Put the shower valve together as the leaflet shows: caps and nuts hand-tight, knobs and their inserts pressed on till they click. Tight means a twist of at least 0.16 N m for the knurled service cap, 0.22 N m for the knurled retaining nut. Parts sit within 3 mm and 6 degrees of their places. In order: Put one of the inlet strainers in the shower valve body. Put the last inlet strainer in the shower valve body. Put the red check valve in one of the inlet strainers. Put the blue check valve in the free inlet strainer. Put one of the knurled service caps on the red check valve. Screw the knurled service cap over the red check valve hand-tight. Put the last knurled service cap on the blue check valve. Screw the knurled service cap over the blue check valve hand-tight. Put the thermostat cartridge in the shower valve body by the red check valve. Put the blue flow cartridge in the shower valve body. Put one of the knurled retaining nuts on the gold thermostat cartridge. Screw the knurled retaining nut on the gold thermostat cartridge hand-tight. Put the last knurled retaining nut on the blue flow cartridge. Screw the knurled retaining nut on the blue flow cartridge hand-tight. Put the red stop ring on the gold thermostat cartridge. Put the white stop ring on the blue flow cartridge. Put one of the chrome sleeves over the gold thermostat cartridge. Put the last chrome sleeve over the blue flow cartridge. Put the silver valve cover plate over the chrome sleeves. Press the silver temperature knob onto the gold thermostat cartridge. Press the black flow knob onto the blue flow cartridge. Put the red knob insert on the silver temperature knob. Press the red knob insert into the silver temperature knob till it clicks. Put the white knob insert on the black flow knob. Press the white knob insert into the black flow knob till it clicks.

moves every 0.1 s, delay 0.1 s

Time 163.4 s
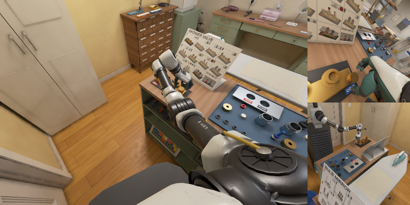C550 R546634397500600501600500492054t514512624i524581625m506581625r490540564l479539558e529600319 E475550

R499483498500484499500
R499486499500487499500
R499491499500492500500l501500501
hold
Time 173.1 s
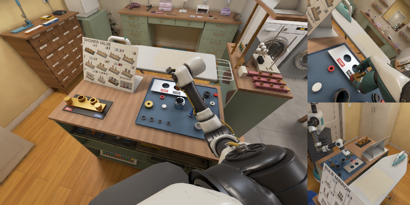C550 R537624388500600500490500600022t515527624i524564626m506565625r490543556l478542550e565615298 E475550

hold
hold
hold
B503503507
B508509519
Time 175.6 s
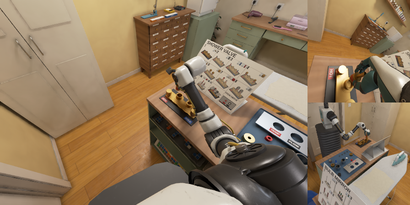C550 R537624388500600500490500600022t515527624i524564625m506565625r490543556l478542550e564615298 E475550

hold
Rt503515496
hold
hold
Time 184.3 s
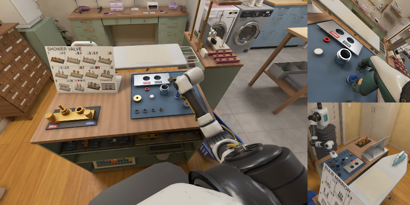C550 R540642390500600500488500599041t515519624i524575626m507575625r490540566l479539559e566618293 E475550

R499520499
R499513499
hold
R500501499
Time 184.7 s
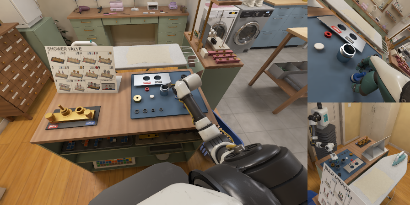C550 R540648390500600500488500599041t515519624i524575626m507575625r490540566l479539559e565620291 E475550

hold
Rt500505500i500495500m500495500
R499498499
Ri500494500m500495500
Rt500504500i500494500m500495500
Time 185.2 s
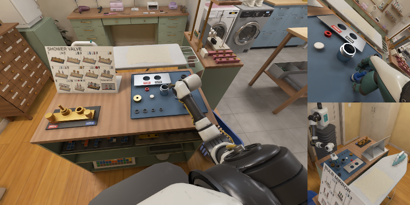C550 R540649390500600500488500599033t515523624i524571626m507571625r490540566l479539559e565620291 E475550

Rt500504500i500494500m500495500
Ri500494500m500495500
Rt500504500i500494500m500495500
Rt500504500i500494500m500495500
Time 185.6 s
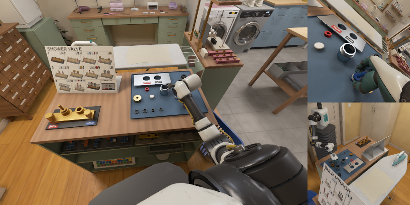C550 R540648390500600500488500599023t515527624i524564626m507565625r490540566l479539559e565620291 E475550

Rt500504500i500494500m500495500
Rt500502499i499498499m500499499
Rt501508498i499496498m499497498r500500498l500500499
Rt501514496i498494497m499495497r500500497l500500497
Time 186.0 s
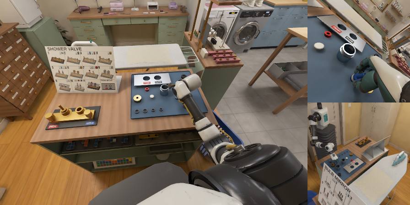C550 R540648390500600500488500599020t515527625i524561626m507563625r490540566l479539559e565620291 E475550

Rt501515496
Ri499493498m500494498r500500497
Rr500500497l501501498
Rl501501498
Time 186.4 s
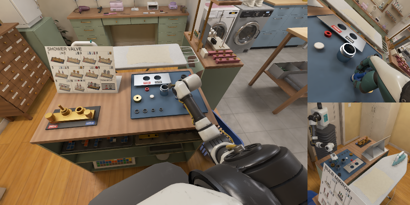C550 R540648390500600500488500599017t515529624i524561625m506563625r490540562l479540556e565620291 E475550

Rr500500497l501501498
R499496499i498493498l500500498
R499487499r500501497l500500498
R499475499
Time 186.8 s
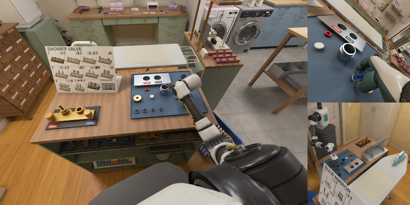C550 R540648390500600500488500599017t515529624i524561625m506563625r490540559l479541554e565619291 E475550

R500460499r500501498l500501498
R499451499
R499446500
R499449499r499501499
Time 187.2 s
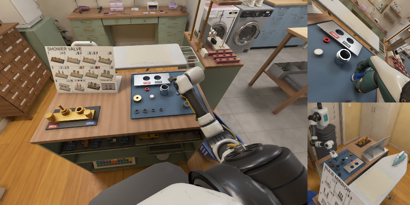C550 R540633390500600501488499599017t515529624i524561625m506562625r490541557l479541552e568615297 E475550

R500459499
R499471499
R499484499r500501499
hold
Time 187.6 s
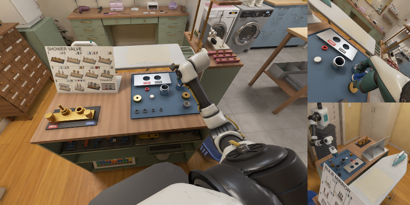C550 R540619390500600501488499599017t515529624i524561625m506562625r490542557l478542551e569611301 E475550

hold
hold
B500501503
B501503511
B501507523
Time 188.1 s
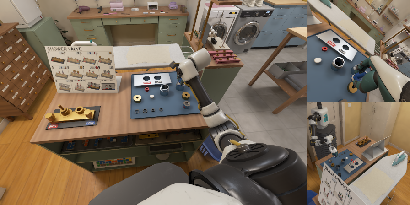C550 R540618390500600500488500599017t515529624i524561625m506562625r490543556l478542551e568611302 E475550

B501511535
B502514547
R497497499 B502517556
B502520565
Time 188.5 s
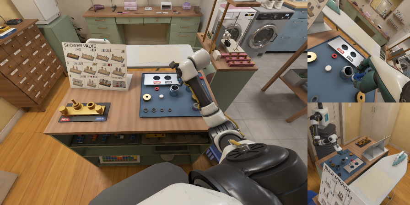C550 R540618390500600500488499599017t515529624i524561625m506562625r490543556l478542551e565611303 E475550

B503521571
B503522575
B502524577
B502523576
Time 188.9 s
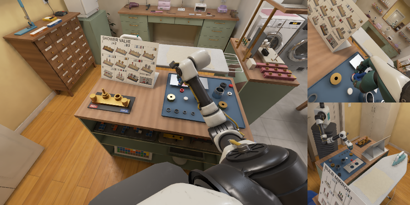C550 R540618390500600500488500599017t515529624i524561625m506562625r490543556l478542551e565611303 E475550

B503523576
B503522572
B502519564
B502517557
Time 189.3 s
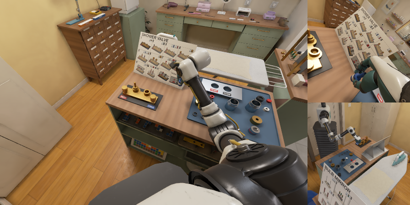C550 R540618390500600500488500599017t515529624i524561625m506562625r490543556l478542551e567611303 E475550

B502514546
B501511536
B501507524
B501503512
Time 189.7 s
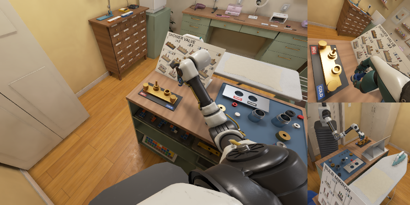C550 R541618390500600500488500599017t515529624i524561625m506562625r490543556l478542551e570611302 E475550

hold
hold
hold
hold
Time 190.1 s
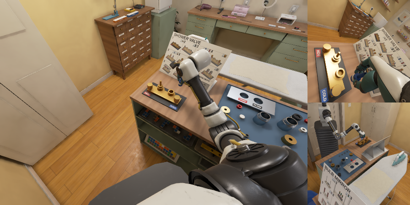C550 R540618390500600500488500599017t515529624i524561625m506562625r490543556l478542551e569611301 E475550

hold
hold
hold
R491498502500501500500
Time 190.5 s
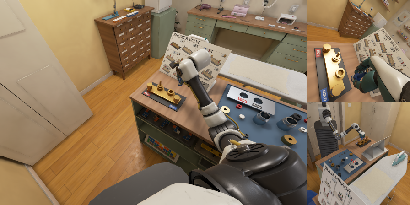C550 R540618390500600500488500599017t515529624i524561625m506562625r490543556l478542551e569611302 E475550

R482499506
R473505508500502500500
R471512509500502500500
R479523506500502500500
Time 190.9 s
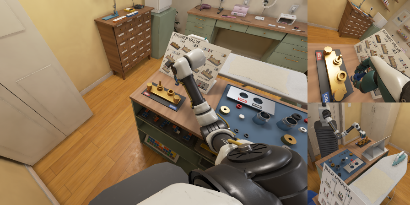C550 R533620392500600500490500600017t515529624i524561625m506562625r490543556l478542551e554614304 E475550

R489529503
R497527499
R500519498
R500511498
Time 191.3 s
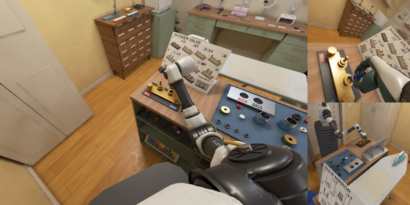C550 R529630394500600500492500600017t515529624i524561625m506562625r490543556l478542551e551617300 E475550

R499506499
Rt500514496
R499499499
hold
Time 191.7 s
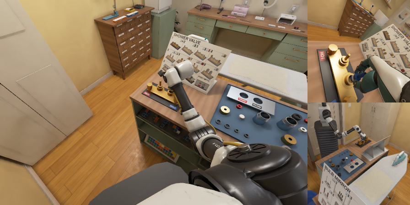C550 R529633394500600500492500600017t514529624i524561625m506563625r490543556l478542551e551618300 E475550

hold
hold
R499503499499500499500
R498508500
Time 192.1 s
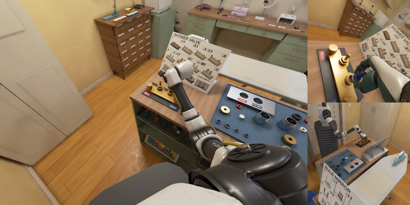C550 R529634394500600500492500600017t514529624i524561625m506563625r490543556l478542551e550618300 E475550

R498511500499500499500
R499512499
R500513499
R500512498
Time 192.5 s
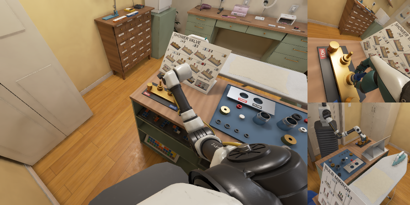C550 R529639394501600499492501600017t514529624i524561625m506563625r490543556l478542551e549619298 E475550

R499507498
R499502498
hold
hold
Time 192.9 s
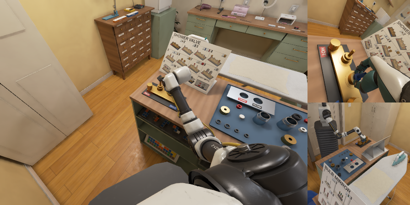C550 R529641394501600499492501600017t514529624i524561625m506563625r490543556l478542551e549620298 E475550

Rt501507499i499496499m500497499
R500498499500499500500t500499500i500499500m500499500
Rt500498500i500502500m500502500
R500497499500500500500t500496500i500504500m500504500
R499488498t500492500i500512500m500510500r500499502l500499502
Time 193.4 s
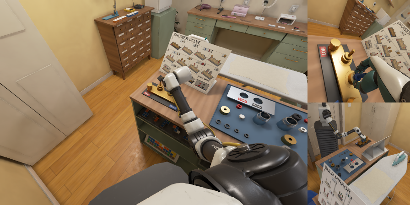C550 R529641394501600499491501600024t514526624i524564626m506566625r490543556l478541551e550619298 E475550

R499475499501501500500t501492500i500513500m500509500r500497503l500499504
R499462499t501496500i500508500m500506500r500498506l500499503
R499456499i500502500m500501500r500499504l501499505
R499460499r500500503
